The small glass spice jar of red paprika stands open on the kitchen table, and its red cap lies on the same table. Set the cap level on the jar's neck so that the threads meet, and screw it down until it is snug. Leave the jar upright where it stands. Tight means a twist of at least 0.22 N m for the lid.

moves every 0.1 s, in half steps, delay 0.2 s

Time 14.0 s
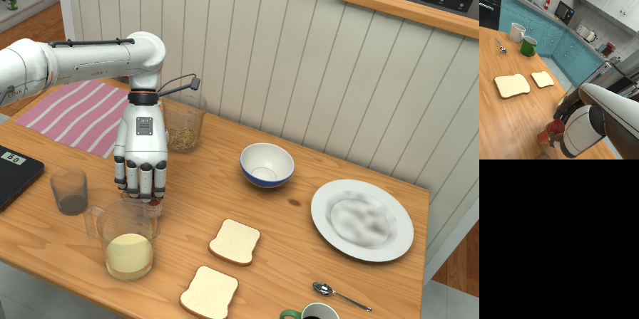C543 R475689428502600499503499400029t522541676i530591678m505592678r482586673l461589655e413601375

R497516499501522502500
R496516500501506502500
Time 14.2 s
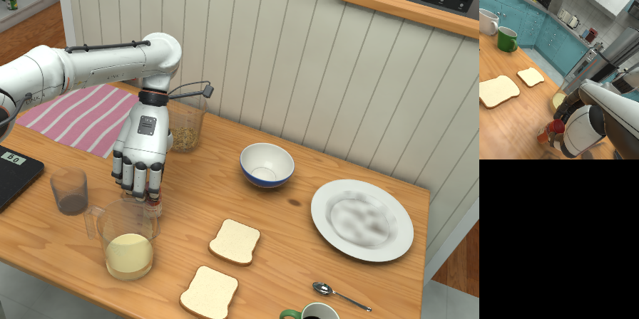C543 R475689428501600499481499402029t522541676i530591678m505592678r482586673l461589655e417605377

hold
hold
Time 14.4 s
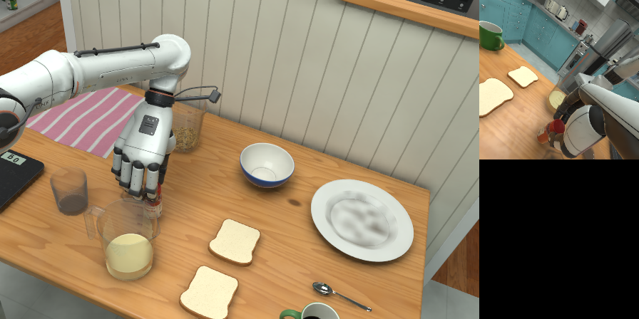C543 R476689428500600499472499404029t522541676i530591678m505592678r482586673l461589655e419607378

R496516500500508500500
R495516499500526500500
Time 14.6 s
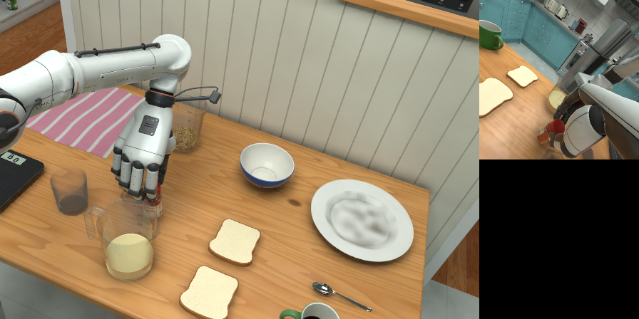C543 R475689428500600499472499404029t522541676i530591678m505592678r482586673l461589655e419607378

R496516498501542502500
R497516499501550502500
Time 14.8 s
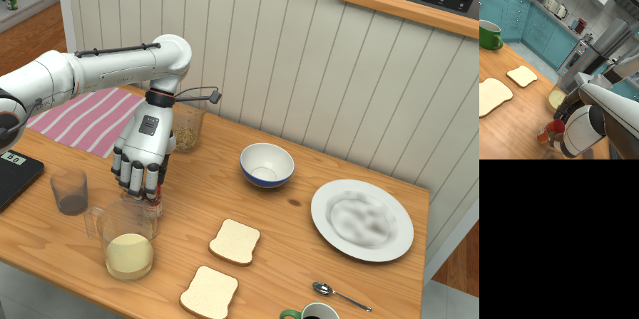C543 R475689428500600499471499404029t522541676i530591678m505592678r482586673l461589655e419607378

R497516499501550502500
R497514499501548502500
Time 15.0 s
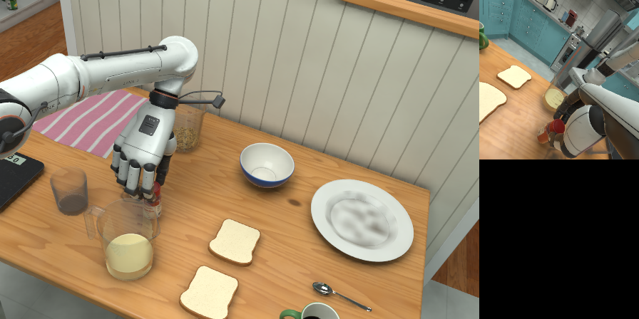C543 R476689427500600499455499411029t522541676i530591678m505592678r482586673l461589655e421609378

R498514501501536502500
R498514501500520500500
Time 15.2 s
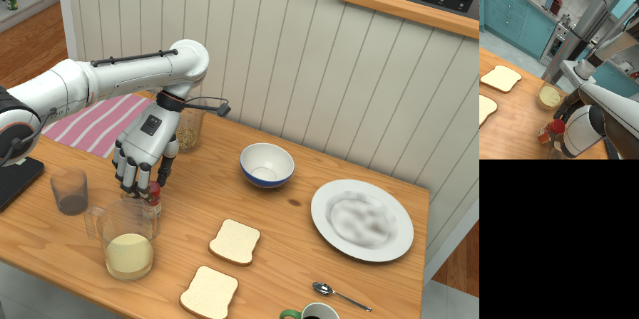C543 R476689427500600499440499420029t521541676i530591678m505592678r482586673l461589655e424611377

hold
hold
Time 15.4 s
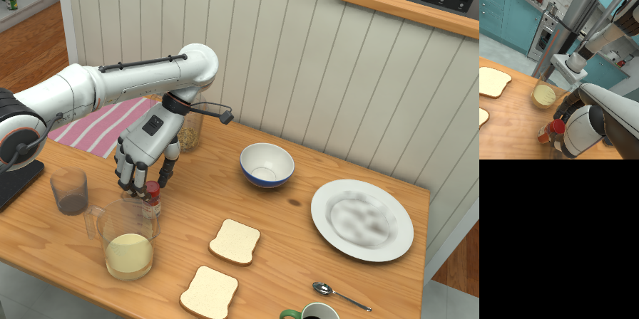C543 R476689427500600499431499428029t521541676i530591678m505592678r482586673l461589655e426612377

R500502500t502519495i499490497m501492498
R500504500t501507498i500496499m500497499
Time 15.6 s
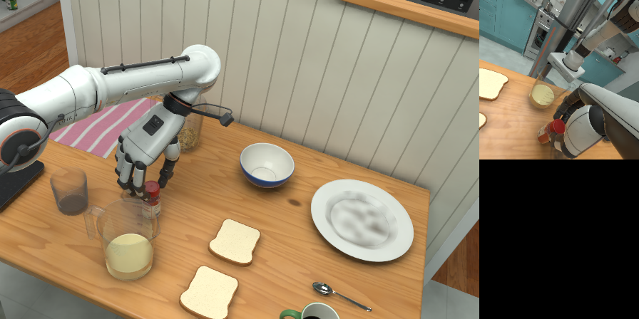C543 R476689427500600499427499432029t520541676i530591678m505592678r482586673l461589655e426612376

Rt500499500i500501500m500500499
R500502500i500501500m500501500r500502500l500502500
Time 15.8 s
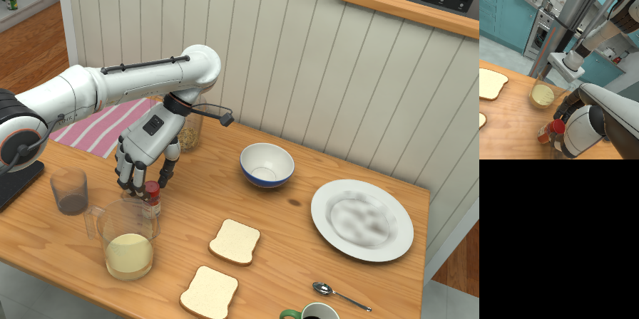C543 R476689427500600499427499432029t521541676i530591678m505592678r482586673l461589655e426612376

R500500500t500499500i500502500m500502500r500503500l500503500
R500498500500498500500t500498500i500502500m500502500r500503500l500503500
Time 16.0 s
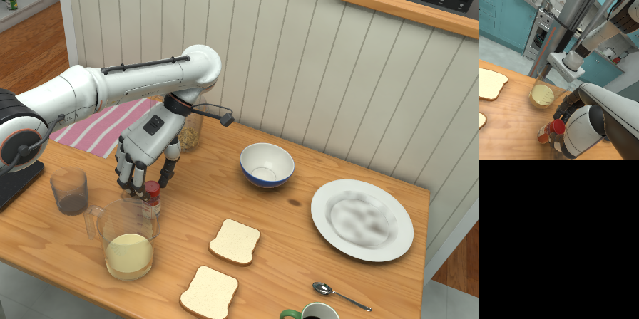C543 R476689427500600499427499432032t521539676i530592678m505593677r482586673l461589655e426612376

R502486499501484502500t500495500i500505500m500505500r500506500l500506500
R503472501501472502500t500492500i500509500m500509500r500512500l500513500
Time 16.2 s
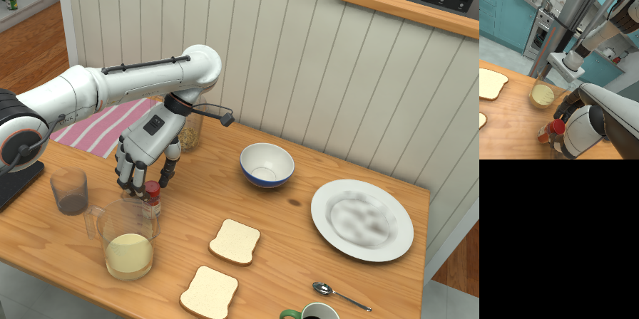C543 R476689427499600499427499432034t521539676i530594678m505595678r482588673l461591655e427612376

R500466500500466500500i500507500m500506500r500512500l500512500
R498474501498464501500t501504500i500496500m501496500r500495500l500495500
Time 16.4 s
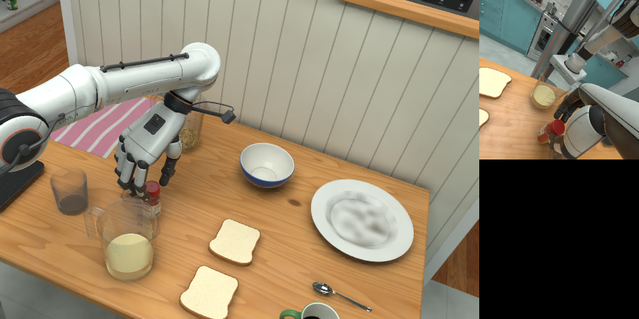C543 R476687427498600500433499426040t520536676i530597678m505598678r482592673l461595655e426612377

R498486501498464501500t501513500i500488500m501488500r500493500l500490500
R498494501499464498500i500488500m500488500r500495500l500490500
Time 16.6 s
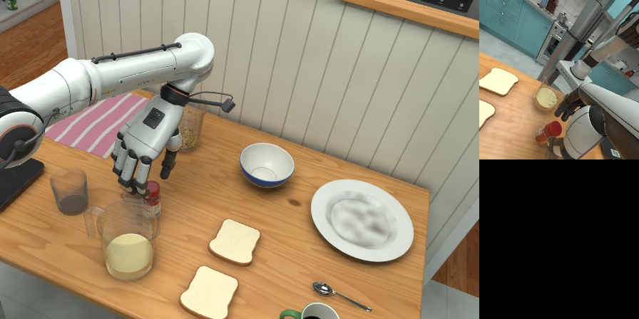C543 R476684427498600500443499418049t520532676i530602678m505602678r482600673l461603655e425611377

R497498499499464498500t500502500i500498500m500499500r500498500l500498500
R497500499499464498500t501510498i499495498m500498499r500496500l500498500
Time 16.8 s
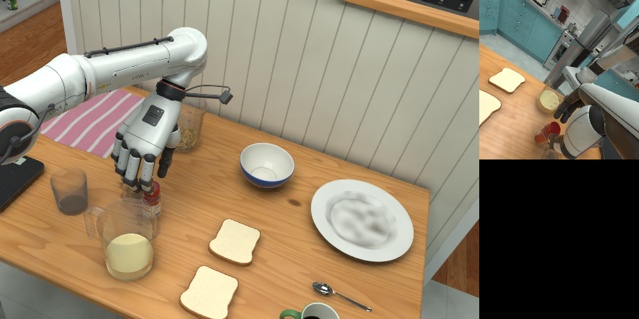C543 R476683428498600499452498412036t521538676i530595678m506596678r482593673l461595655e423610378

R497502499499466498500t500502500i500497500m500497500
R498500501499468498500
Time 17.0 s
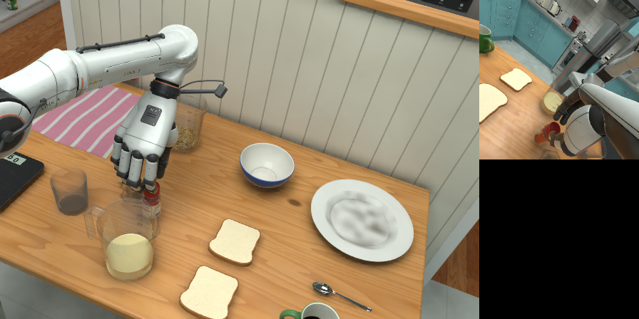C543 R475683428498600499467498405028t521542676i530591678m506592678r482592673l461592655e420608378

R498500501500480500500t500504499i500498500m500499500
Rt500499501i500501500m500499500
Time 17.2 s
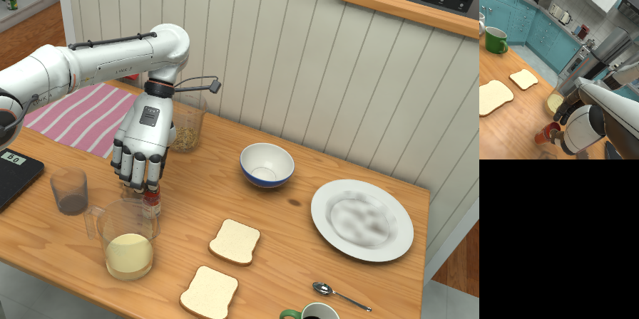C543 R475683428499600498480498402020t522547676i530588678m506589678r482589673l461591655e418606377

Rt500504499i500497499m500498499
R499498498499500498500t501509497i500494498m500496499
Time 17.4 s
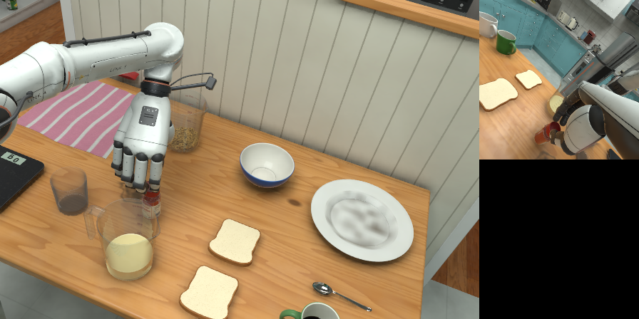C543 R475683428499600498486498401018t522548675i530586678m506588678r482588673l461591655e416604377

Rt500498501i500501501m500500501
R497498499500500500500t499494502i500504501m500501501
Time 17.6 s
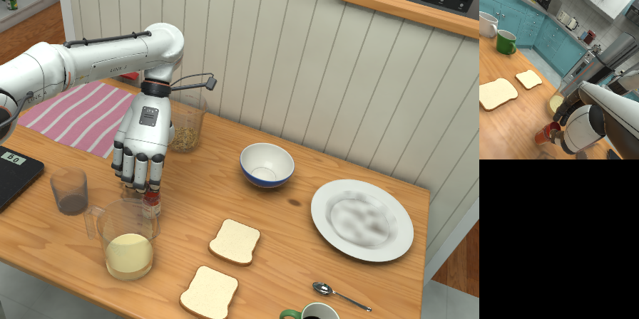C543 R475683428499600498486498401016t522549675i530586677m506587677r482588673l461591655e416604377

hold
R498500497i500501500m500501500
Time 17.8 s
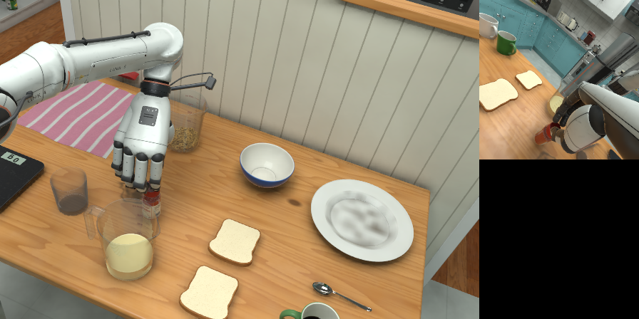C543 R475683428499600498486498401010t522553674i530583677m506586677r482588673l461591655e416604377

R498506497
R498510497
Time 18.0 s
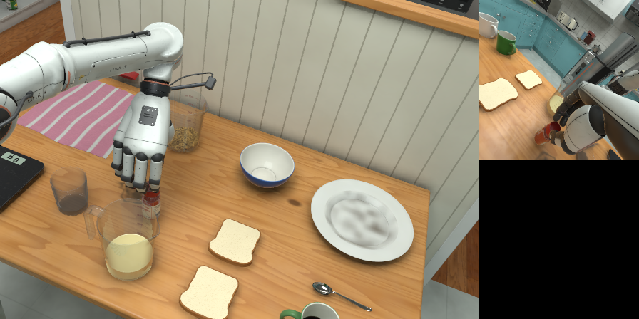C543 R475683428499600498486498401020t521546677i530588678m506587678r482588673l461591655e416604377

R499512498
R499514498
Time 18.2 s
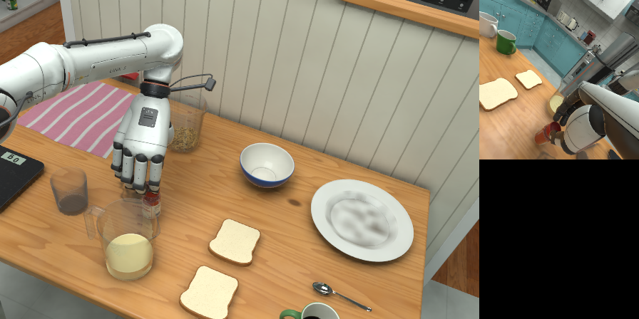C543 R475684428499600498486498401021t521546677i530588678m506588678r482588673l461591655e416604377

R499518498
R500524500500502500500
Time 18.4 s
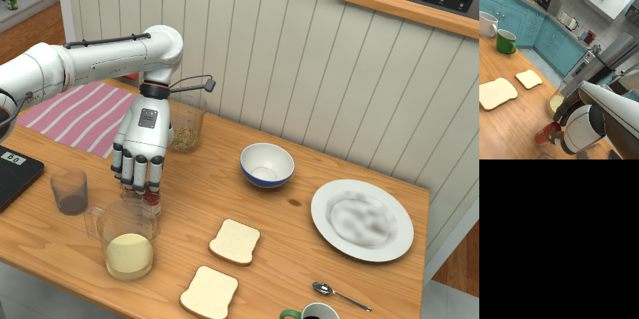C543 R475684428499600498486497401020t521545677i530588678m506587676r482588673l461591655e416604377

R500528500500512500500m500502503
R499532498498522501500m500503504
